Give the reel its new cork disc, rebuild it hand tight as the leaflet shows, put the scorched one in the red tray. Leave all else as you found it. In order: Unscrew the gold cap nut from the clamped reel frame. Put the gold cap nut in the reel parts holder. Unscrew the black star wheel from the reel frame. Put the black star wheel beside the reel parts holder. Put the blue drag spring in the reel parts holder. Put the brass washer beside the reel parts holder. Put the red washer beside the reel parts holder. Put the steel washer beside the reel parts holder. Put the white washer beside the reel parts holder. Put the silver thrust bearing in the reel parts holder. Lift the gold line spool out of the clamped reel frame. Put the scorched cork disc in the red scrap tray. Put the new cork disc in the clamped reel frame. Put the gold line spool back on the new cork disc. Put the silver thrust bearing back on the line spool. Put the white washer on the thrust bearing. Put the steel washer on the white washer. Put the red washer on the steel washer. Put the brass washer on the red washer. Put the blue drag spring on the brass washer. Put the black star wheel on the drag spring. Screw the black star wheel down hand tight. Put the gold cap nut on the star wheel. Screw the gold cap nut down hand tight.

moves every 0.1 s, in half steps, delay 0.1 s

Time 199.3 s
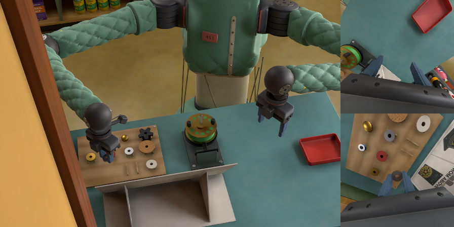C549 R428861512499600498577499437027e364826619 L566832521499600499569500428075e679808567

R501538501
R501534501
R500530503
R499526504
R500520503
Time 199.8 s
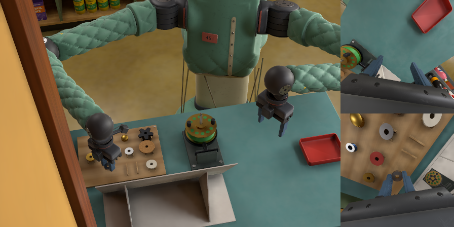C549 R428870512499600498577499437027e363829619 L566831521500600499569500428075e679809567

R501514501
R501508501
R500504503
R500504503
R500506503
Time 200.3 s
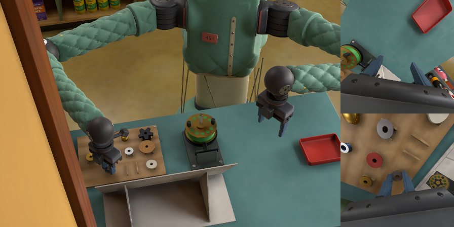C549 R427875512499600498577499437027e363830620 L566831521500600499569500428075e679809567

R501506501
R501504501
R501502501
R501502501
hold
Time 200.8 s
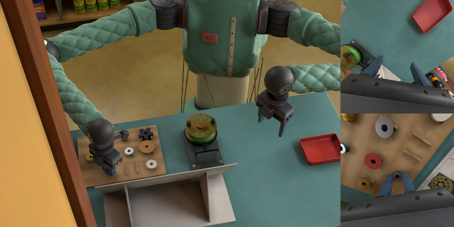C549 R427877512499600498577499437027e362831620 L566831521500600499569500428075e679809567

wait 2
R503500503
R503502503500500500515
R502502504500500500514
hold
R501500501
hold
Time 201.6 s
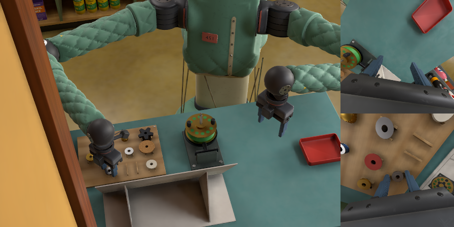C549 R428877513499600498577499437041e362831620 L566831521500600499569500428075e679809567

hold
R501494501
R501488501
R501478501
R501468501
R501456501
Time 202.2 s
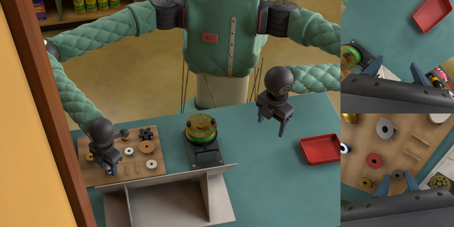C549 R428873513499600498577499437041e363830620 L566832521500600499569500428075e679809567

R503448500e510480487
R506442503
R511436508500500500504
R529436516
R549444524500500500503
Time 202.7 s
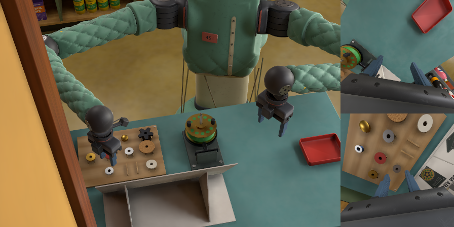C549 R432857515500600498577499437045e364824619 L566832521500600499569500428075e679809567

R563450527
R567458528
R567462528e522480471
R567462528500500500503e523478473
R569458530
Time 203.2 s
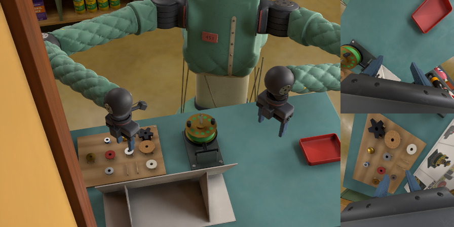C549 R448847521499600498577499436044e368818614 L566831521499600499569500428075e679808567

R566460530500500500504
R569458530
R567464531
R571468532
R573472534e532480467
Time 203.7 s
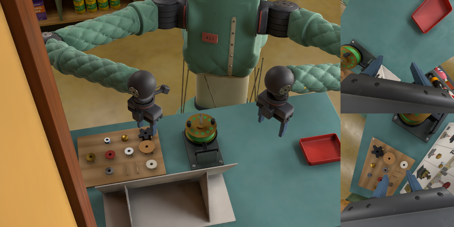C549 R467837529499600497577499436048e374812607 L566832521499600499569500428075e679809567

R573476534e532480467
R573480534500500500505e533484465
R571488532e535490464
R573492531e537492464
R574494532501500499497e539492462
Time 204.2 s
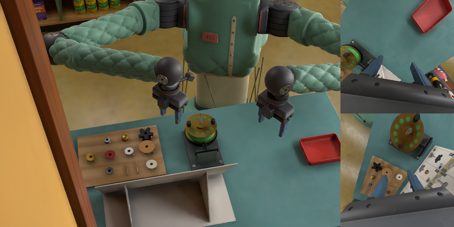C549 R487833537499600497577499436053e382806600 L567832521499600499569500428075e679809567

R576494534e543492461
R576496534e543492461
R571502535
R557518527
R537538519
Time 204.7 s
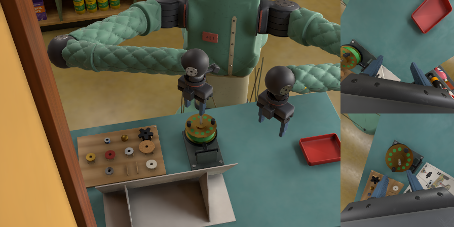C549 R507835546499600498577500436050e393803591 L567832521499600499569500428075e679808567

R517552508
R504554501
R497554503e497532494
R497552503
R497540503
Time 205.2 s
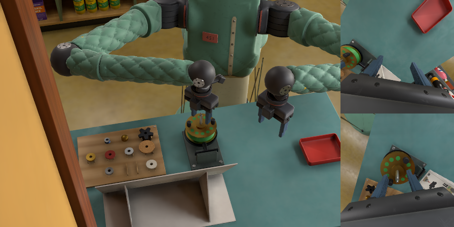C549 R509851546499600498577500436050e393810589 L567832521499600499569500428075e679809567

R499528501
R500518503
R500510503
R497502503
R497500503
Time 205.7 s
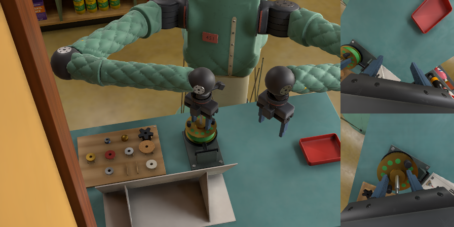C549 R509855546499600498577499436050e392813588 L567832521499600499569500428075e679809567

hold
R499498501
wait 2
R500498503
R500500503500500500460
R499498501500500500460
R499498501500500500460
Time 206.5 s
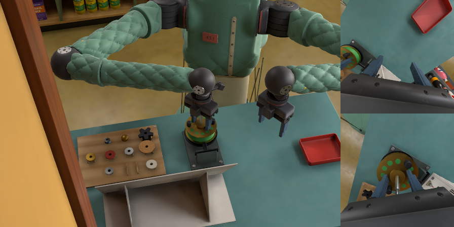C549 R509856546499600498577500436040e392814588 L567832521499600499569500428075e679809567

R499498501499500499490
R500496503499500499490
R499498501500500500490
R499498501
hold
